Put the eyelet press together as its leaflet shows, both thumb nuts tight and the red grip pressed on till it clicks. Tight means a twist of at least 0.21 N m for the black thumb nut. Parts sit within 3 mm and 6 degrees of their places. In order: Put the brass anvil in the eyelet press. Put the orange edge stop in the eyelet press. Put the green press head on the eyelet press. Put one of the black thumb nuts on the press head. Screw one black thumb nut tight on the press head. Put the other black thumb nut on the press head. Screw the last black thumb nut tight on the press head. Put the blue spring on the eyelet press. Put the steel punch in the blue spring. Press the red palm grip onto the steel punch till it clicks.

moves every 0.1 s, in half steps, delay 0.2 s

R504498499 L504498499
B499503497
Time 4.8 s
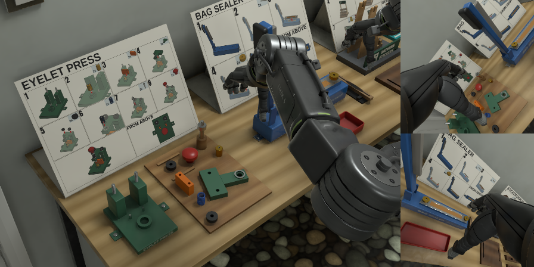C543 R596666496500600500461500592081t513490603i518589604m503589605r489590602l476588586e677610498 L527660443500600500540500408080t513510603i518411604m503410605r489410602l476412586e551618348

B495511490
B491522481
R497498492 L497500492 B487533472
B483542464
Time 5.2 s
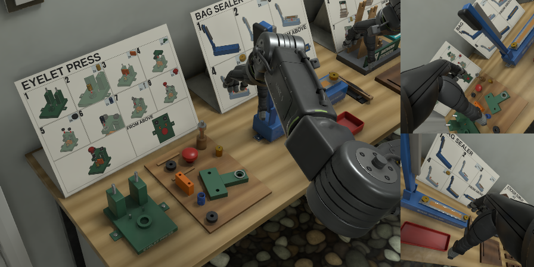C543 R596666496500600500462500593081t513490603i518589604m503589605r489590602l476588586e677610496 L527660444500600500538500407080t513510603i518411604m503410605r489410602l476412586e549618348

B480549457
B479554453
B479556451
B479555452
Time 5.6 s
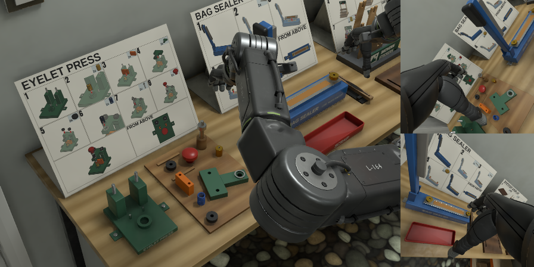C543 R592666488500600500473500596081t513490603i518589604m503589605r489590602l476588586e674610481 L517660444500600500527500404080t513510603i518411604m503410605r489410602l476412586e531618347

B479553454
B481548458
B484541464
B487532472
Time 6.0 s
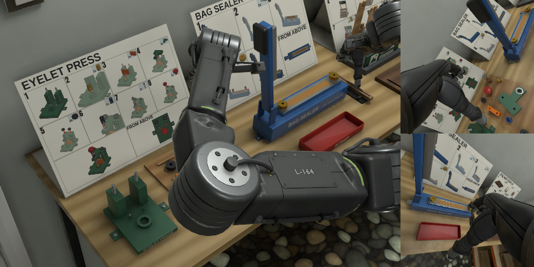C543 R587666480500600500487500599081t513490603i518589604m503589605r489590602l476588586e667610461 L507660447500600500513500401080t513510603i518411604m503410605r489410602l476412586e506618349

B491522481
B496510491
hold
hold
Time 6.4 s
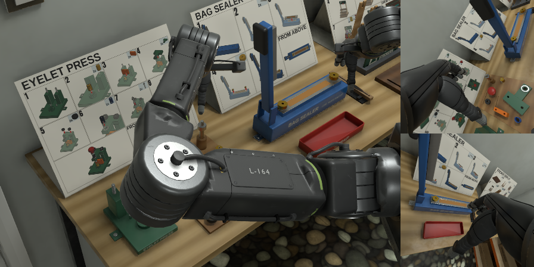C543 R584666476500600500495500600081t513490603i518589604m503589605r489590602l476588586e662610450 L501660449500600500505500400080t513510603i518411604m503410605r489410602l476412586e491618352

hold
hold
hold
hold
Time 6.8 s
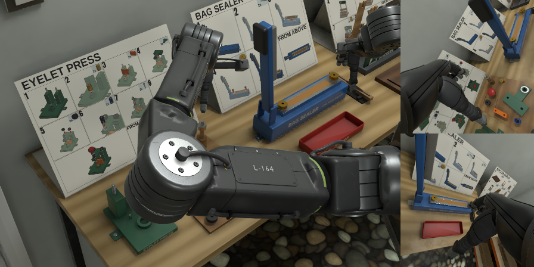C543 R585666476500600500495500600081t513490603i518589604m503589605r489590602l476588586e662610449 L502660450500600500505500400080t513510603i518411604m503410605r489410602l476412586e490618353

hold
hold
hold
hold
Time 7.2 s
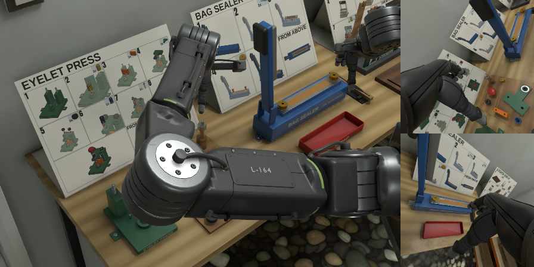C543 R584666476500600500495500600081t513490603i518589604m503589605r489590602l476588586e661610449 L502660450500600500505500400080t513510603i518411604m503410605r489410602l476412586e490618352

hold
hold
Li501500500r500511501l500503502
Lm501500500r500539494l501520506
Li502500500m502500500r501552474l505547495
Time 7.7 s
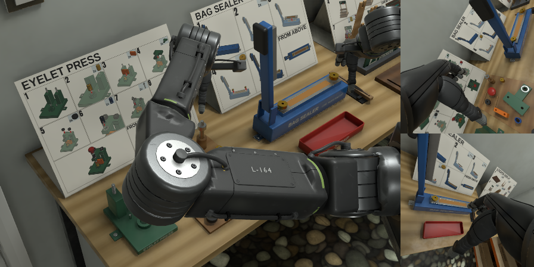C543 R584666476500600500495500600081t513490603i518589604m503589605r489590602l476588586e661610449 L501660450500600500505500400080t513510603i518411604m503410605r489410602l476412586e491618352

Lr502542458l506552471
Lr502520460l504534461
Lr500504478l501510471
Lr500500492
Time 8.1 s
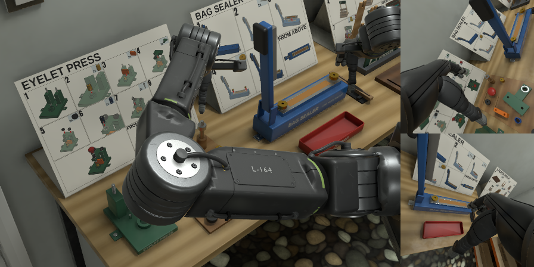C543 R584666476500600500495500600081t513490603i518589604m503589605r489590602l476588586e661610449 L502660450500600500505500400080t513510603i520411604m505411605r491462579l481458582e491618352

Lt500499500m500501500l501500497
L504498501500506500500r501500498l501500498
L505498505500514500500i500502501l500499497
L508500513500524500500t500499501m500502500
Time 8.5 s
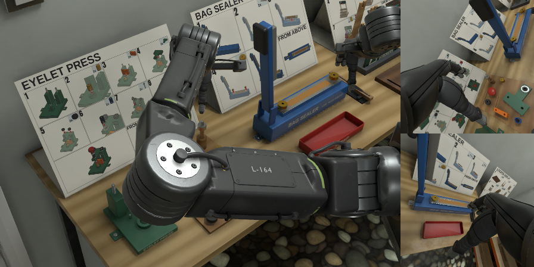C543 R584666476500600500495500600081t513490603i518589604m503589605r489590602l476588586e661610449 L502660450500600500505500400080t513510603i520411604m505411605r491466557l482468553e491618352

L512502520500534500500t500497501i500503501m500501500
L513504526500542500500t500495501
L516504530502546500500t500489502i500503501m500503501r500500499l501500499
L516508530502548500500t500498500i500502500m500503500r500500501l501500500
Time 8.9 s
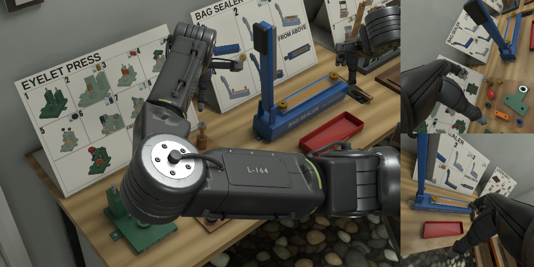C543 R584666476500600500495500600081t513490603i518589604m503589605r489590602l476588586e661610449 L502660452500600500493500400080t513509604i520413605m505412605r492466555l482467550e489621355

L515510528502548500500t500497501i500502500m500503500r499500500
L515516528500546500500t500506499i500498499m500499499r500500501
L515518526500546500500t500501500i500499499m500504500
L515522526500546500500t500499499m500505500
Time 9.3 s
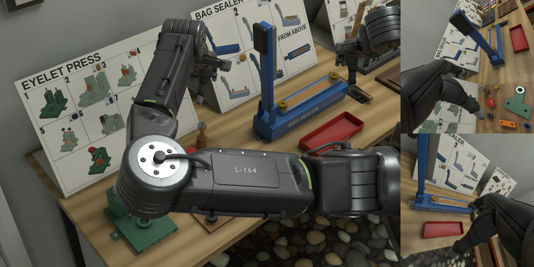C543 R584666476500600500495500600081t513490603i518589604m503589605r489590602l476588586e661610449 L504662457500600500466500406073t513503605i520418606m505415605r492466555l483467550e485629363

L515526526500546502500i500500499
L517532527500546502500t500497500i501504499m500505500
L520538529500546500500t500496500i501504498m500505500
L520544531500546500500t500495500i500500499m500505500
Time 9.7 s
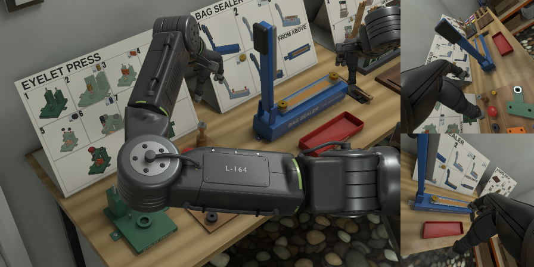C543 R584666476500600500495500600081t513490603i518589604m503589605r489590602l476588586e661610449 L506665462500600500442500418069t513502605i519421607m505420605r492466556l483467550e482637373

L518550531500546500500t500495500i500489498m500505500
L518558531500548500500t500496500m500505500e512554567
L520564531502548500500t500496500m500505500e513538563
L522574533502546502500t500496500m500505500e515526560
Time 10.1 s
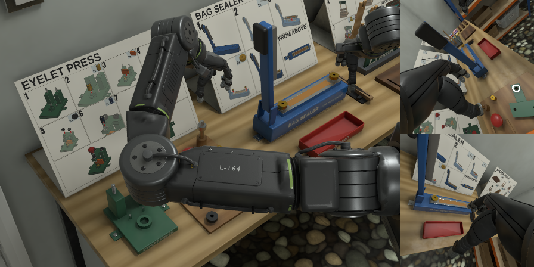C543 R584666476500600500495500600081t513490603i518589604m503589605r489590602l476588586e661610449 L509673467500600499422500437062t513497605i520420606m505425605r492466556l483467550e483648384

L522584533500546502500t500495500i500499500m500505500e517522562
L524594532500542502500m500505500e519518560
L523602528500536500500t500496500m500505500e518516554
L518608521502524500500t500497500
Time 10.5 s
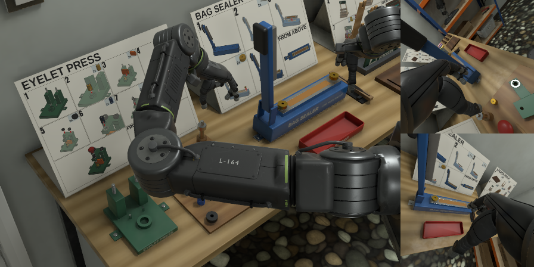C543 R584666476500600500495500600081t513490603i518589604m503589605r489590602l476588586e661610449 L512685473500600500408500461058t513493605i520413605m505431605r492466556l483467550e485654394

L510610512502514502500t500496500
L505602503
L502590500t500497500
L500572498t500499500i500503501m500502500e508518511
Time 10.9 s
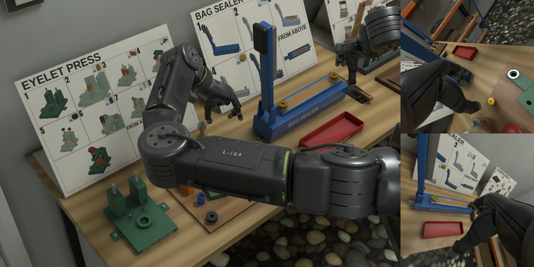C543 R584666476500600500495500600081t513490603i518589604m503589605r489590602l476588586e661610449 L515704478501600499403501477051t513489605i520413605m505436605r492466556l483467550e488658402

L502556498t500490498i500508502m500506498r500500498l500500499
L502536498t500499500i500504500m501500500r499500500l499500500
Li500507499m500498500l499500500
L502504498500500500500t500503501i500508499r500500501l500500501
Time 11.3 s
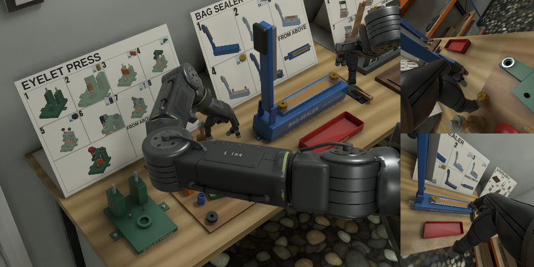C543 R584666476500600500495500600081t513490603i518589604m503589605r489590602l476588586e661610449 L515717478500600500402500478045t513485604i520416606m505438605r492466555l482467550e489661403

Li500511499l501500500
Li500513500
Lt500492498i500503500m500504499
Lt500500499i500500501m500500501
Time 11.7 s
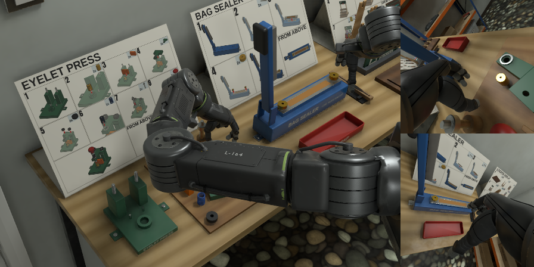C543 R584666476500600500495500600081t513490603i518589604m503589605r489590602l476588586e661610449 L515720478500600500402500478040t513485605i520426605m505437605r492466556l482467550e489662403

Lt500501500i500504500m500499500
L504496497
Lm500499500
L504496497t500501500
